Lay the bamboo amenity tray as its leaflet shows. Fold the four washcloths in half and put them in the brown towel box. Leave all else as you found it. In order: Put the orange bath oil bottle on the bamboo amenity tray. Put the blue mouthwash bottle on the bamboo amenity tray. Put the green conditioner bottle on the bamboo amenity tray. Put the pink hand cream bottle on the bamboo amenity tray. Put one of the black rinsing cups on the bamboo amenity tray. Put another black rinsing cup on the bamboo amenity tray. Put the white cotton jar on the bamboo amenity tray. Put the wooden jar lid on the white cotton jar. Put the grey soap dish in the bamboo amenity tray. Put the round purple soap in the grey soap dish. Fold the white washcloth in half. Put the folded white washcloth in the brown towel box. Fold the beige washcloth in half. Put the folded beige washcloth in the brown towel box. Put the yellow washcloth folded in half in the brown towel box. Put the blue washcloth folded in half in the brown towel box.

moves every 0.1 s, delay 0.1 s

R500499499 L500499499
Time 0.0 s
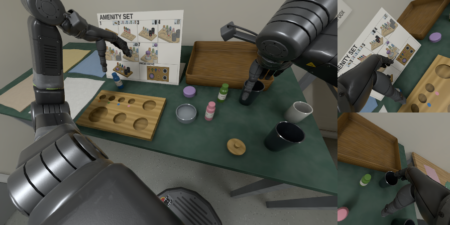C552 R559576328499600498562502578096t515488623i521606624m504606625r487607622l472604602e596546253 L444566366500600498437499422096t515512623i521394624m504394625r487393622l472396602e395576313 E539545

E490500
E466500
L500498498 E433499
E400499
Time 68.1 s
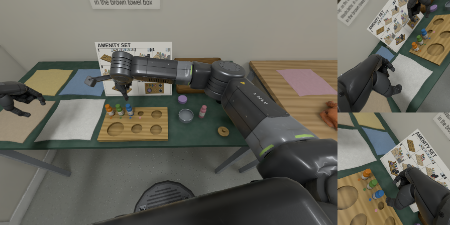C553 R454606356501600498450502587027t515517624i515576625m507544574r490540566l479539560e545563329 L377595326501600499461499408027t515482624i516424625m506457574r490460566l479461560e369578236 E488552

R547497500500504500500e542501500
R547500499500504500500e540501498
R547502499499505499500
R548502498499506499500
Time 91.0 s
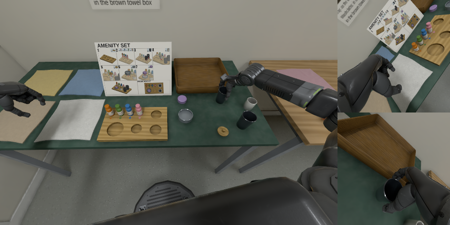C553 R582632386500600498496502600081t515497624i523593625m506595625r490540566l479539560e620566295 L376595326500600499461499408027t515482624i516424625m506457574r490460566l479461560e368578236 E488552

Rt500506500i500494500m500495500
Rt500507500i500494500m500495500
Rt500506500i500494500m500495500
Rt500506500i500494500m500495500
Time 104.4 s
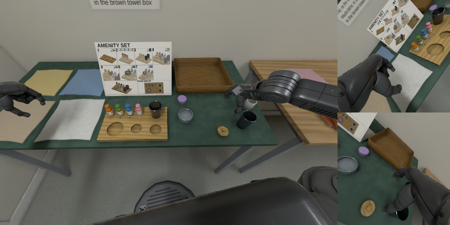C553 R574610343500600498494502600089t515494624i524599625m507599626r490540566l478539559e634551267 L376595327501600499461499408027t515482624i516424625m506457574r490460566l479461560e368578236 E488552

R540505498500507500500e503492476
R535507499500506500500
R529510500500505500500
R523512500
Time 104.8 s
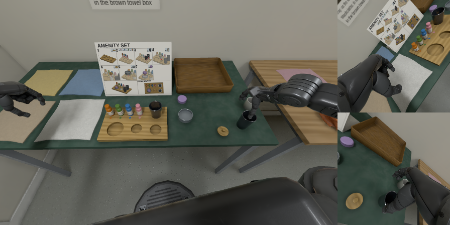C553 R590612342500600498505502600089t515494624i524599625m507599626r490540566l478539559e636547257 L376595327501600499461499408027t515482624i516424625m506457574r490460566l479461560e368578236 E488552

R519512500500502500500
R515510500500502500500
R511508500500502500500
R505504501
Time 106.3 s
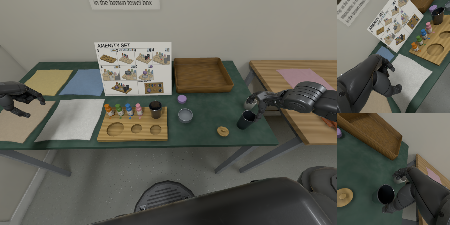C553 R599619342500600498509502600089t515494624i524599625m507599626r490540566l478539559e636546254 L376595327500600499461499408027t515482624i516424625m506457574r490460566l479461560e368578236 E488552

R501513500
R501518499
R500520499
R501520498
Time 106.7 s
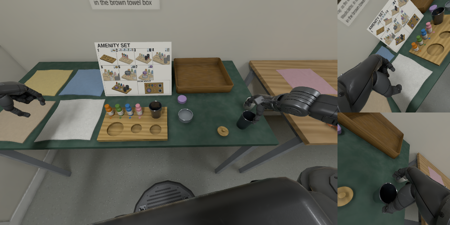C553 R600624341500600498509502600089t515494624i524599625m507599626r490540566l478539559e636546255 L376595327500600499461499408027t515482624i516424625m506457574r490460566l479461560e368578236 E488552

R500518498500500499500
R500514498
R500510499
R500505500
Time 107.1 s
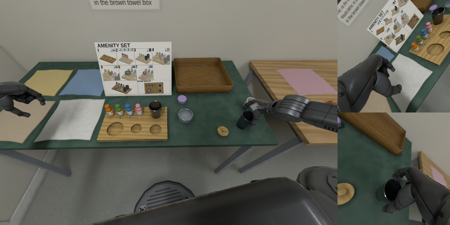C553 R600631341500600498509502600089t515494624i524599625m507599626r490540566l478539559e635547258 L376595327500600499461499408027t515482624i516424625m506457574r490460566l479461560e368578236 E488552

R500502500
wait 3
Rt500505500i499495500m500496500
hold
Rt500505500i500495500m500496500
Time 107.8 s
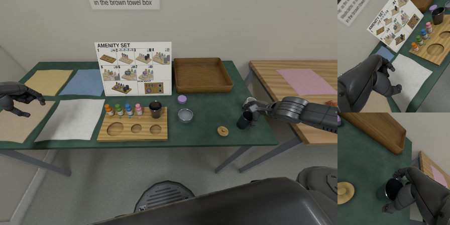C553 R600632341500600498509502600088t515495624i524598625m507598626r490540566l478539559e635548258 L376595327500600499461499408027t515482624i516424625m506457574r490460566l479461560e368578236 E488552

Rt500504500i500495500m500496500
Rt500505500i500495500m500496500
Ri500495500m500496500
Rt500504500i500495500m500495500
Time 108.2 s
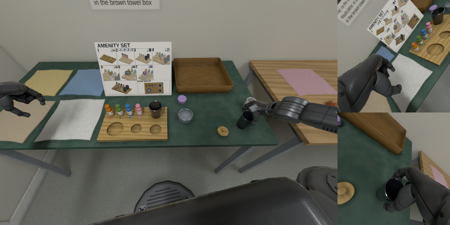C553 R600632341500600498509502600073t515503624i523590625m506592626r490540566l478539559e635548258 L376595327500600499461499408027t515482624i516424625m506457574r490460566l479461560e368578236 E488552

Rt500504500i500495500m500495500
Rt500504500i500495500m500495500
Rt500504500i500495500m500495500
Rt500499500i500495500m500495500
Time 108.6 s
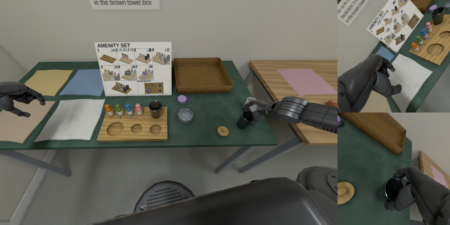C553 R600632341500600498509502600064t515506624i524584625m506586626r490540566l478539559e635548258 L376595327500600499461499408027t515482624i516424625m506457574r490460566l479461560e368578236 E488552

Ri500495500m500495500
Ri500501500m500495500
Ri500501500m500494500
Rm500494500
Rt500510500i500495500m500496499
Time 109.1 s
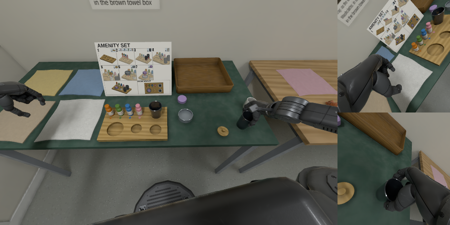C553 R600632341500600498509502600061t515505624i524582625m506580626r490540566l478539559e635548258 L376595327500600499461499408027t515482624i516424625m506457574r490460566l479461560e368578236 E488552

Rt501521499i499490499m500493498r500500497l500500498
Rt501529497i499486498m500489496l501500497
Rm500487496r500500497
Rt501528496i499486498m500485496r500500497l501501498
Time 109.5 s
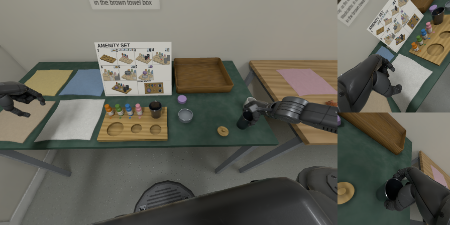C553 R600632341500600498509502600057t515508625i524580625m506580626r490540563l478539558e635548258 L376595327500600499461499408027t515482624i516424625m506457574r490460566l479461560e368578236 E488552

Rr500500497l501501498
R500498501l500500498
R500495500r500500497l500500498
R500490500
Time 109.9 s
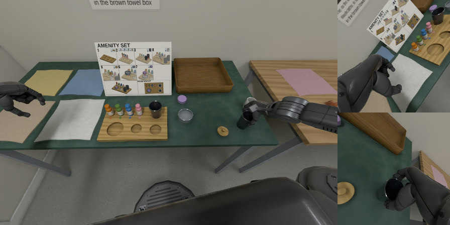C553 R600632341500600498509502600056t515508624i524579625m507579625r490540560l479540555e635548258 L376595327500600499461499408027t515482624i516424625m506457574r490460566l479461560e368578236 E488552

R500485500r500501497l500501498
R500480500
R496475500
R491474500500499500500r499501499l500501498
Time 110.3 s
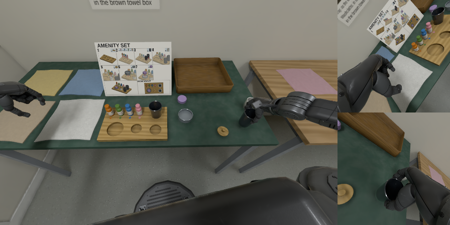C553 R600626340500600498509502600056t515508624i524579625m507579625r490541557l479541552e636546256 L376595327500600499461499408027t515482624i516424625m506457574r490460566l479461560e368578236 E488552

R480476499500495500500
R470482497500492500500
R462487495499490500500r500502499
R460491495499490500500
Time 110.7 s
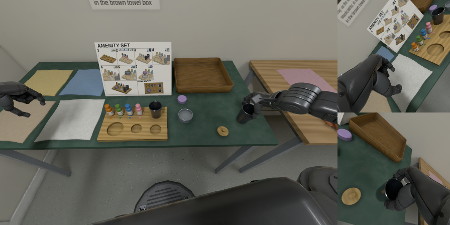C553 R591617340501600498502502600056t515508624i524579625m507579625r490541556l478542551e636546255 L376595327500600499461499408027t515482624i516424625m506457574r490460566l479461560e368578236 E488552

R459495496500490501500
R458497496500489501500
R458498496500489500500
R458498497500489500500
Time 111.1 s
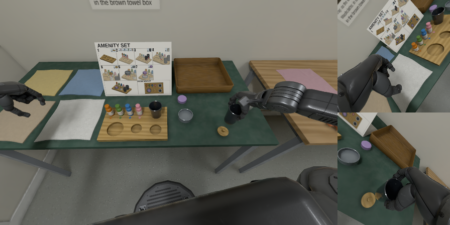C553 R575616338501600498487502599056t515508624i524579625m507579625r490543556l478542551e635549262 L376595327500600499461499408027t515482624i516424625m506457574r490460566l479461560e368578236 E488552

R456499498500490500500
R456500498500490500500
R456500497500490501500
R456500495500489501500e486513533
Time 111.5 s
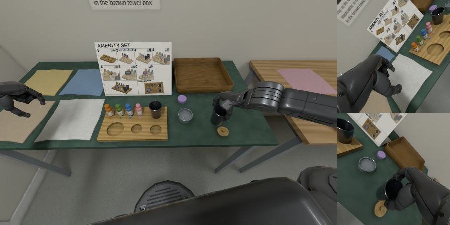C553 R558616337501600498473502596056t515508624i524579625m507579625r490543556l478542551e632555274 L376595327500600499461499408027t515482624i516424625m506457574r490460566l479461560e368578236 E488552

R456500494500489500500
R456499495500489500500
R457500496500490500500
R458500497500490500500
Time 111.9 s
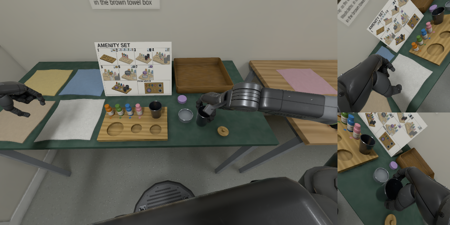C553 R540616335501600498459502591056t515508624i524579625m507579625r490543556l478542551e625561288 L377595326500600499461499408027t515482624i516424625m506457574r490460566l479461560e368578236 E488552

R457499497500490500500
R456498497500490501500t503527496e469509534
R456498496500490501500
R458499495500490500500
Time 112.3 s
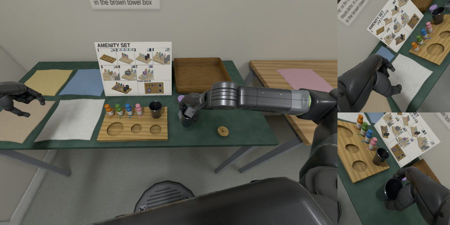C553 R522616334501600498446502584056t516508624i524579625m507579625r490543556l478542551e614566302 L377595326500600499461499408027t515482624i516424625m506457574r490460566l479461560e368578236 E488552

R459500496500491500500
R460499497500491500500
R463500498500492500500
R464500497500493501500
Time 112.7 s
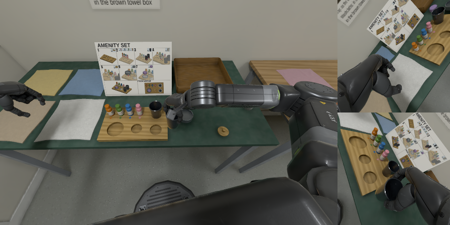C553 R505616333502600498436503577056t517508624i524579625m507579625r490543556l478542551e601570313 L377595326500600499461499408027t515482624i516424625m506457574r490460566l479461560e368578236 E488552

R469503497500494501500
R474506498501494501500t500527496m499486497
R480510499501496500500e481505508
R484511499500497500500
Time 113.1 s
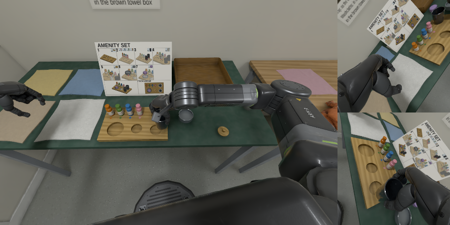C553 R493618333502600498429503571056t516508624i524579625m506579625r490543556l478542551e589573319 L377595326501600499461499408027t515482624i516424625m506457574r490460566l479461560e369578236 E488552

R488510498500498501500
R490510498500498501500
R493507499
R494505499500498500500
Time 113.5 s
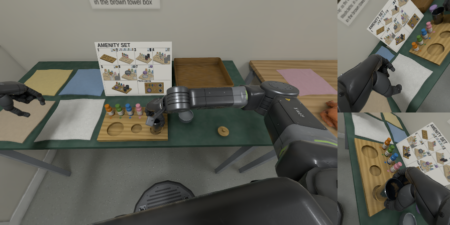C553 R488623332502600498427502568056t516508624i524579625m506579625r490543556l478542551e584575321 L377595326501600499461499408027t515482624i516424625m506457574r490460566l479461560e369578236 E488552

R497503499
hold
hold
hold
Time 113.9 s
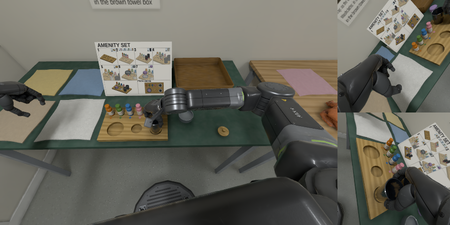C553 R486625332502600498426503567056t516508624i524579625m506579625r490543556l478542551e583577321 L377595326501600499461499408027t515482624i516424625m506457574r490460566l479461560e369578236 E488552

hold
R502498499
R503498499
R503498499
R502498499
hold
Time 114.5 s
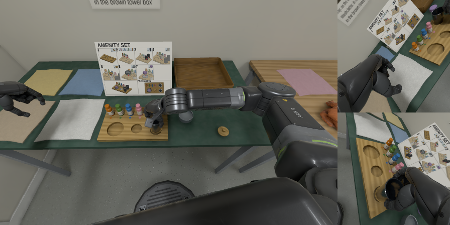C553 R487624332502600498426503567056t516508624i524579625m506579625r490543556l478542551e583577321 L377595326501600499461499408027t515482624i516424625m506457574r490460566l479461560e369578236 E488552

hold
R500499499
R499500499
R499502499t500527496i498486498
R500503499
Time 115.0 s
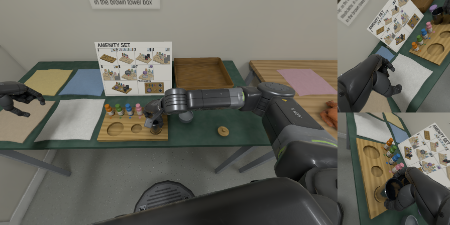C553 R486625332502600498426503567056t516508624i524579625m506579625r490543556l478542551e583577321 L377595326501600499461499408027t515482624i516424625m506457574r490460566l479461560e369578236 E488552

R501503500
R501502500
R500502499
R500503499
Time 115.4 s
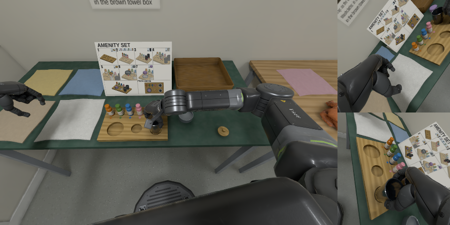C553 R486626332502600498426503567056t515508624i524579625m506579626r490543556l478542551e582578321 L377595326501600499461499408027t515482624i516424625m506457574r490460566l479461560e369578236 E488552

R501503499
R502503499
R502502499
R501502499
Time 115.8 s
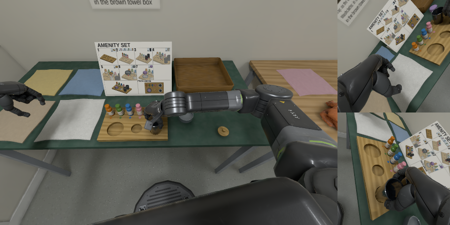C553 R486628332502600498426503567056t515508624i524579625m506579626r490543556l478542551e582579320 L377595326501600499461499408027t515482624i516424625m506457574r490460566l479461560e369578236 E488552

R501502499
hold
R501500499
R501500499
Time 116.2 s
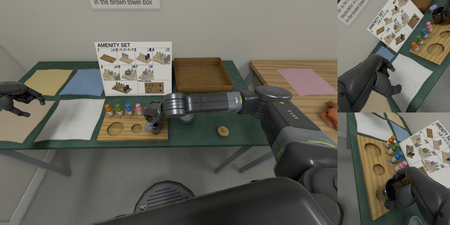C553 R486629332502600498426503567056t515508624i524579625m506579626r490543556l478542551e582579320 L377595326501600499461499408027t515482624i516424625m506457574r490460566l479461560e369578236 E488552

R502501499
hold
R501500500
R500500501
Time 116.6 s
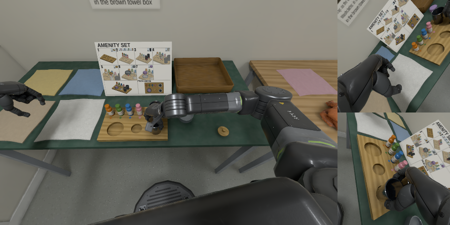C553 R486630332502600498426503567056t515508624i524579625m506579626r490543556l478542551e583580320 L377595326501600499461499408027t515482624i516424625m506457574r490460566l479461560e369578236 E488552

R500501501
hold
R500501500
R501499500
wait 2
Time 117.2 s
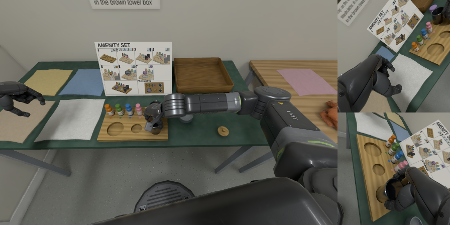C553 R486630332502600498426503567056t515508624i524579625m506579625r490543556l478542551e582580320 L377595326501600499461499408027t515482624i516424625m506457574r490460566l479461560e369578236 E488552

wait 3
Rt500517499i499492499m501492498
R500499500t500503500i500499500m500498500
Rt500499500i500501500m500501500
Rt500499500i500502500m500502500
Rt500499500i500502500m500502500
Rt500499500i500503500m500503500
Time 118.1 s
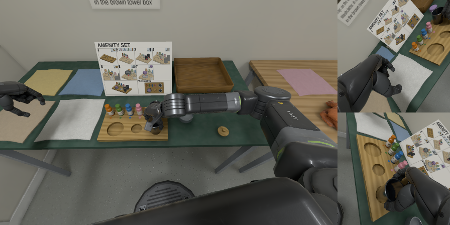C553 R486630332502600498426503567061t514504624i524581625m506581626r490543556l478542551e582580320 L377595326501600499461499408027t515482624i516424625m506457574r490460566l479461560e369578236 E488552

Rt500494500i500509500m500509500r500498502l500499502
Rt501489500i500514500m500514500r500499504l500499503
Rt501489500i500514500m500514500r500497505l501498506
Rt500495500r500499506l500500504
Rt500501500l500500502
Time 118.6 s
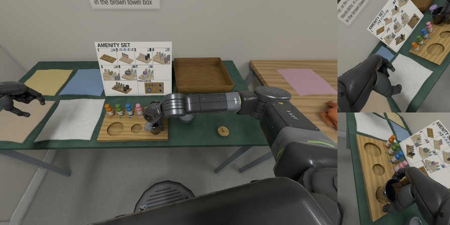C553 R486630332502600498426503567085t515494624i524594625m506594626r490541559l478540554e582580320 L377595326501600499461499408027t515482624i516424625m506457574r490460566l479461560e369578236 E488552

Rr500501504l500500502
Rr500500502
Rr500500502
Rl500500502
Rr500500501
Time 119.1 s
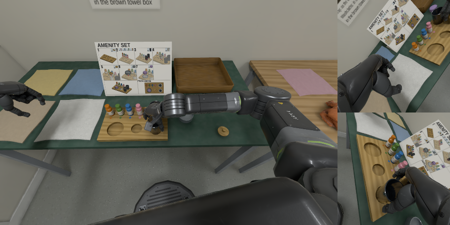C553 R486630332502600498426503567087t515495624i524598625m506598626r490540565l478540558e582580320 L377595326501600499461499408027t515482624i516424625m506457574r490460566l479461560e369578236 E488552

hold
Rt500503500i500498500m500499500l501499501
R501493499t500503501
R502485499t500511502i500495501m500495500r500500499l501500499
R503475500t500501500i500499500m500498500r500500501l501500500
R505468500t500508501i500496501m500497500r500500499l500500499
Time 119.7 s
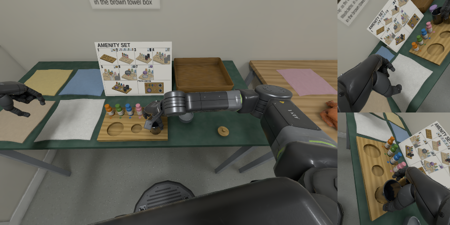C553 R486626332502600498426503568078t515502626i524594626m506595626r490540565l479539559e582579320 L377595326501600499461499408027t515482624i516424625m506457574r490460566l479461560e369578236 E488552

R515466501500502500500t500515500i499492501m500494500r500500497l500500498
R527468503500505500500t500497499i500501499m500501499r500500501l500500501
R539476505500507500500m500502500r500500501l500500501
R545484506500508500500e538485484
